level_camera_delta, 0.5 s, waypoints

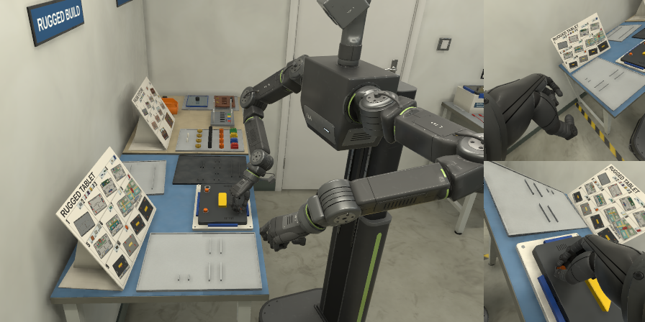R 20 836 1231, -1 100 -7, -84 -5 -55, 6, tips 14 28 104, 19 43 104, 6 50 105, -9 36 47, -18 35 43. L 110 569 708, 4 95 31, 99 0 -12, 26, tips 13 -13 90, 13 -66 92, 6 -36 62, -8 -34 55, -18 -32 50. Base. Camera 875, 1 46 89, 100 -3 0

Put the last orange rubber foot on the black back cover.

R501496499500500500507t500496500i500504500m500504500r500500500l500500500 L500500500500500500499i500501500m500500500r500499499l500499500 B500500500
